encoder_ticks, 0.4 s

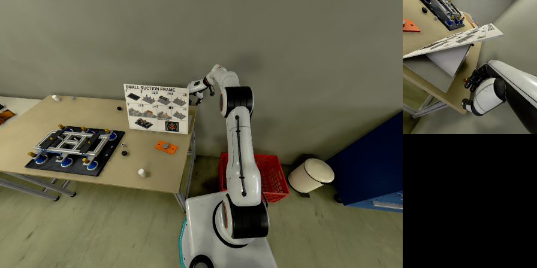R joints 8 51 58 28 72 -123, 827 47 98, 20 5 -98, 31 94 11, 32, tips 21 40 176, 34 93 178, 9 93 178, -14 57 93, -31 55 85. Torso joints 514. Base. Camera 18 142 725, 62 -12 -78, -19 -98 0
2140,2632,2711,2365,2868,644,32,21,40,176,34,93,178,9,93,178,-14,57,93,-31,55,85,514,0,0,2048

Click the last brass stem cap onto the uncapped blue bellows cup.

2089,2752,2521,2325,2943,651,32,21,40,176,33,93,178,9,93,178,-15,57,93,-30,55,84,514,0,0,2048
